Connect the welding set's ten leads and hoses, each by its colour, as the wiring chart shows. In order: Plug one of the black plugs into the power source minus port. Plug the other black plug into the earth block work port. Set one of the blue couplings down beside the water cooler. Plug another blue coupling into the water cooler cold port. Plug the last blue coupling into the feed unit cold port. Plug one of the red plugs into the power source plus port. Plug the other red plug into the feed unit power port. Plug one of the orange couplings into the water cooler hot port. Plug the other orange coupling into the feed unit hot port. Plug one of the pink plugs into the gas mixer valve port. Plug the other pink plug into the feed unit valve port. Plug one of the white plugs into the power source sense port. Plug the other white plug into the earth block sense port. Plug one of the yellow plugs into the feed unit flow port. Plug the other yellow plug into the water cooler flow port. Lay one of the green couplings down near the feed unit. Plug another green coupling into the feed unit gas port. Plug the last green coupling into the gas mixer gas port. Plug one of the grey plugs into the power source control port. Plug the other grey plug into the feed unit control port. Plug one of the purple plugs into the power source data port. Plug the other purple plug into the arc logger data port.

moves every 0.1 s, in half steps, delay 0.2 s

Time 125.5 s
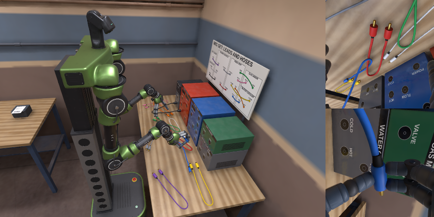C534 R552709466589535528528408528011t500486628i512514630m488513630e435697413 L507713554527593474569500572126t500575646i512426647m488426647e410697520

R498494500498498500500
R500482502494492502500
R502472504490486503500
R502464504488484503500
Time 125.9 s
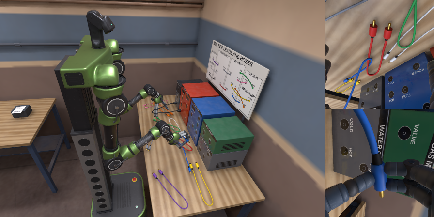C534 R552708466589536528527409530010t500486628i512513629m488513629e436697414 L507713554527593474569500572126t500575646i512426647m488426647e410697520

R504462506488484503500
R504460506486482503500
R504460506486482503500
R504460508484482501500
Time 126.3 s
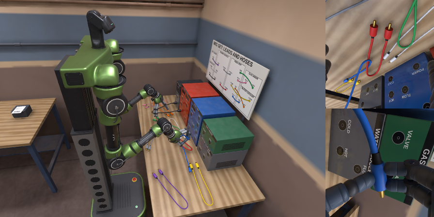C534 R553703467586540533526411538010t500486628i512513629m488513629e440698416 L507713554527593474569500572126t500575646i512426647m488426647e410697520

R502462508484482501500
R502460506482482499500
R502460506482482499500
R504462506482482499500t500510496i500492497m500487493
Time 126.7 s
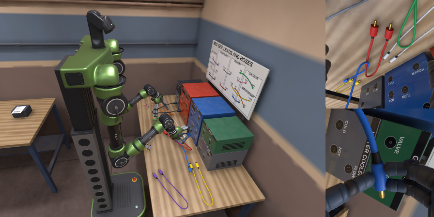C534 R553697468582543538522416549006t500488627i512510627m488512629e445698419 L507713554527593474569500572126t500575646i512426647m488426647e410697520

R504464506482482499500t500509495i500497501m500492497
R504462508480482497500t500508496i500495501m500495500
R496504498502504500500t500498506i500502506m500502506
Rt500498506i500501506m500501506
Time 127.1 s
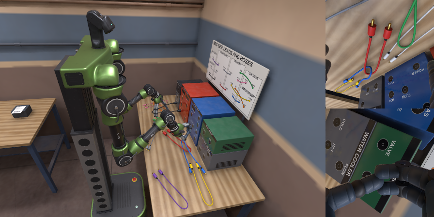C534 R554691469578547542516421559000t500497624i512503625m488503625e450698422 L507713554527593474569500572126t500575646i512426647m488426647e410697520

R494520494t500500501i500501502m500500502
Rt500510493i500493496m500493496
R498502498502500500500t500515488i500488493m500488492
Ri500489494
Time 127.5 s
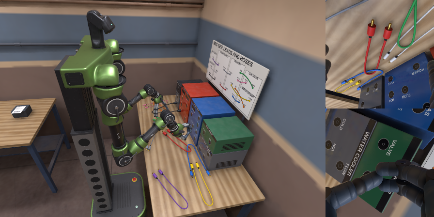C534 R554693469580545540518419556000t500496627i512504629m488504629e448698421 L507713554527593474569500572126t500575646i512426647m488426647e410697520

Rt500511491
Rt500508495i500493497m500493497
hold
hold
Rt500506497i500495498m500495498
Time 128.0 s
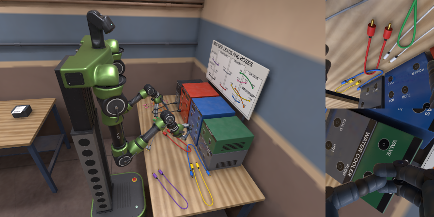C534 R554693469579545541518419556000t500498626i512502629m488502629e448698421 L507713554527593474569500572126t500575646i512426647m488426647e410697520

Rt500504498i500496499m500496498
Rt500504498i500497499m500497498
Rt500502499i500498499m500498499
Rt500502499i500499499m500499499
Ri500498499m500498499
R498498498 Lt500499500i500501500m500501500
R496500496498498500500t500504498i500497498m500497498 L502500494500502500500
R496500492496494500500t500503498 L505504490500504500500t500498500
R491504484494488500500t500499499i500501499m500501499 L511508479502508500500t500495502i500504502m500504502
R491504478490482499500t500495501i500504501m500504500 L517512471502512502500t500496500i500504500m500504500
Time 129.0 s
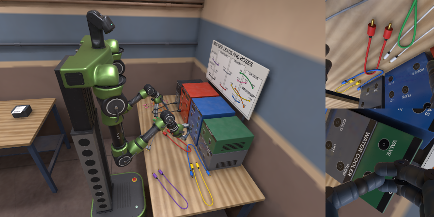C534 R554693469579546541517419557000t500497628i512503630m488503630e448698421 L508714554527593474570500572126t500574646i512427647m488427647e410697521

R486508471488478499500t500486502i500512501m500512501 L522516463504518502500t500497499
R486508469484474497500t500493502i500507501m500506501 L526518459504520502500
R486510467482472497500t500488501i500512501m500512501 L528520456504520502500t500498499i500502499m500502499
R486508467482470497500t500496500i500505500m500504500 L528520454504520502500t500496499i500503499m500503499
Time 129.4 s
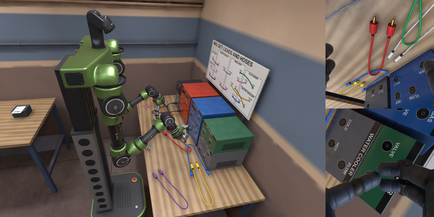C534 R552695465574548547510423563006t500488629i512510630m488511631e445698419 L511716549524593474575500566121t500569646i512431647m488431647e411697522

R484508467482470497500t500489500i500512500m500512500 L528522454504520500500t500495500i500504500m500504500
R484508465482472499500t500496500i500504500m500504500 L528520454504520500500t500495500i500504500m500504500
R484510465482472497500t500489500i500511500m500511500 L528520454504520500500t500495500i500505500m500505500
R484508467482472497500t500496500i500504500m500504500 L528520454504520500500t500495500
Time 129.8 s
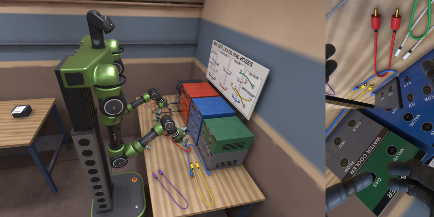C534 R550696460567552553498430571023t500479630i512520631m488519631e442698418 L516720542520594473582499557113t500565645i512435647m488435647e412697524

R484508467480472497500t500489500i500511500m500511500 L528520454504520502500t500495500i500504500m500504500
R484508467480472497500t500496500i500504500m500504500 L528520454504518502500t500495500i500504500m500504500
R482510467480472497500t500490504i500510504m500511504 L530520454504518502500t500495500i500505500m500505500
R482510467480472497500t500496500i500504500m500504500 L530520454504518500500t500495500i500510500m500510500
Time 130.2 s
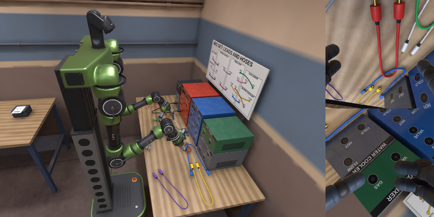C534 R548698454559557557485438577040t500470630i512528631m488528631e440698418 L520723534516595474588498548102t500559645i512440647m488440647e415698526

R484510467480472497500t500492508i500510508m500510508 L530520454504518500500t500495500i500505500m500505500
R484508467480470495500t500493507i500507507m500507507 L530520452504518500500t500495500i500505500m500505500
R484508467478470495500t500492512i500509512m500509512 L530520454504518500500t500495500i500505500m500505500
R484508467478470495500t500495505i500504505m500504505 L530522454504518500500t500495500
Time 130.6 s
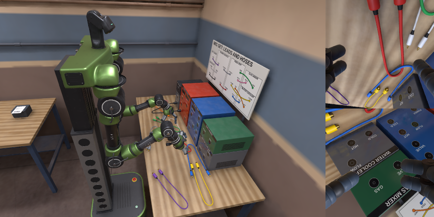C534 R545700449550563560472447580058t500462636i512537637m488537638e438698418 L526726527513596475592498539089t500553645i512447647m488447647e420698527

R484508467478472497500t500493506i500507506m500507506 L530520454504516500500t500495500i500505500m500505500
R484508469478470497500 L528522452504516502500t500495500i500505500m500505500
R484508469478470495500t500491503i500508503m500508503 L528520454504516502500t500495498i500505499m500505499
R484508469476470495500t500497501i500503501m500503501 L528522454504516502500t500495496i500505497m500505497
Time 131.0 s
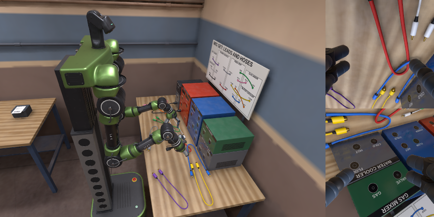C534 R543701444542569559457457580074t500454644i512545645m488545645e437698419 L530730520510597476595497530078t500547645i512453647m488453647e424698528

R484508467476470495500t500492501i500507501m500508501 L528520454504516500500t500494493i500505495m500505495
R484508469476470495500t500496500i500504500m500504500 L528520454504516500500t500495493i500505493m500505493
R484510469476470495500t500491500i500509500m500509500 L528520452504514500500t500495493i500505493m500505493
R484510469476470495500t500495500i500505500m500504500 L528520452504514500500t500495493i500504493m500504493
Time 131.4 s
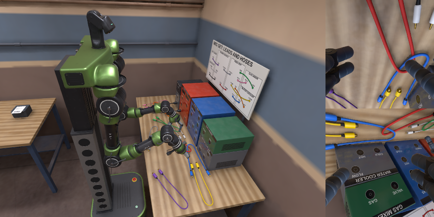C534 R540703439534576556443469576088t500447646i512552647m488552647e436698419 L535734513507597478598498521063t500540639i512460642m488460642e430698527

R484508469474468495500t500491500i500509500m500509500 L528520452504514502500t500495493i500504493m500504493
R484508469474468495500t500496500i500504500m500504500 L528518454504514502500t500495494i500504493m500504493
R484508469474468495500t500491500i500509500m500509500 L528520454504514502500t500495496i500505495m500505495
R484508469474468493500t500495500i500505500m500505500 L528520454504514502500t500495498i500505497m500505497
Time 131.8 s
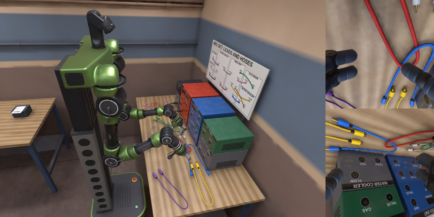C534 R538705434526582550430481568104t500439646i512560647m488560647e436698419 L540737505505598480599498513051t500534631i512466633m488466633e435697526

R484508471474468493500t500491500i500509500m500509500 L528520454504514502500i500505499m500505499
R484508471474470495500t500495500i500505500m500505500 L528518454504514502500t500495500i500505500m500505500
R485508473474472495500t500493500i500507500m500507500 L526518459504512502500t500495500i500505500m500505500
R485508477478474497500t500495500i500505500m500505500 L522516465504510502500t500495500i500505500m500505500
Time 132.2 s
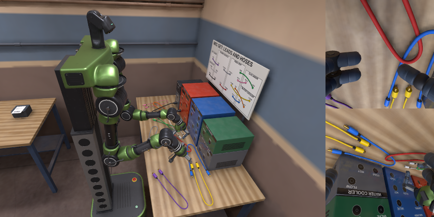C534 R536706429521588542418492557121t500430646i512568647m488568647e434697420 L545741498502598482600499505041t500529629i512471631m488471631e442696524

R489506483484480497500t500496500i500504500m500504500 L517510473t500498499i500502499m500502499
R491504488488488499500 L509506483502504500500t500499500i500501500m500501500
R494500494494494498500 L503502490t500498499i500502499m500502499
Lt500494498i500504499m500504499
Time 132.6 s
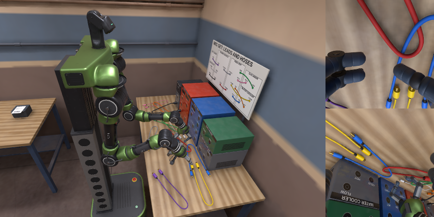C534 R534708425517592535412499547126t500425645i512574647m488574647e433697420 L548743493500599484600500501033t500525629i512475630m488475630e446695522

Lt500500501i500500501m500500501
Lt500501501i500500501m500500501
hold
hold
hold
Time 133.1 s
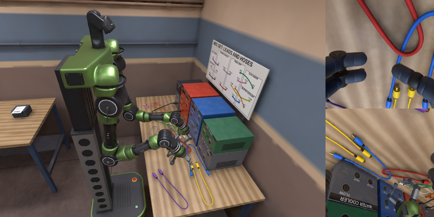C534 R534708425517592534411500546126t500425645i512574647m488574647e432697420 L548743492500599484600500500030t500524629i512477631m488477631e447695522

hold
L498500502
R498500502 L498500504
hold
L498498502
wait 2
B500499500
B500491500
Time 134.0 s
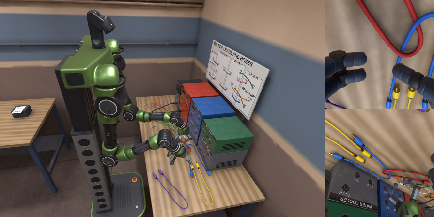C534 R534708425517592534411500546126t500425645i512574647m488574647e432697420 L548743493500599484600500500030t500524629i512477631m488477631e447695522

B500479500
B500466500
B500456500
B499448499
